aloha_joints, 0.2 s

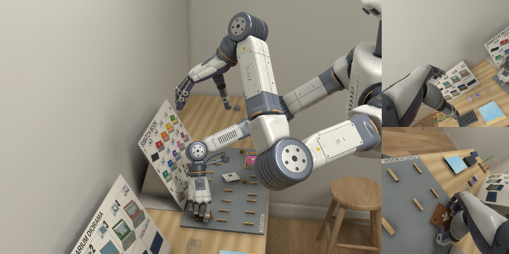R joints 51 6 -64 41 81 -69 -89, 572 -23 19, 7 -10 -99, -33 94 -12, 36, tips 15 11 112, 15 82 113, 6 44 74, -10 40 66, -21 39 59. L joints 81 45 -36 111 65 -115 45, 519 248 548, 0 0 -100, -100 0 0, 96, tips 15 12 123, 21 -106 124, 4 -106 125, -13 -107 122, -28 -104 102. Torso joints 831. Base. Camera 329 1364 1015, 18 -89 -42, -98 -19 -2
[1.416, 0.791, -0.632, 1.942, 1.141, -2.010, 0.794, 1.00, 0.015, 0.012, 0.123, 0.021, -0.106, 0.124, 0.004, -0.106, 0.125, -0.013, -0.107, 0.122, -0.028, -0.104, 0.102, 0.898, 0.105, -1.110, 0.713, 1.416, -1.197, -1.549, 0.38, 0.015, 0.011, 0.112, 0.015, 0.082, 0.113, 0.006, 0.044, 0.074, -0.010, 0.040, 0.066, -0.021, 0.039, 0.059, 0.831, 0.000, 0.000, 0.000]

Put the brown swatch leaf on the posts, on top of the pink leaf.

[1.415, 0.791, -0.632, 1.942, 1.141, -2.009, 0.793, 1.00, 0.015, 0.012, 0.123, 0.021, -0.106, 0.124, 0.004, -0.106, 0.125, -0.013, -0.107, 0.122, -0.028, -0.104, 0.102, 0.899, 0.095, -1.110, 0.689, 1.413, -1.188, -1.562, 0.38, 0.016, 0.011, 0.112, 0.015, 0.082, 0.113, 0.006, 0.044, 0.074, -0.010, 0.041, 0.066, -0.021, 0.039, 0.060, 0.831, 0.000, 0.000, 0.000]
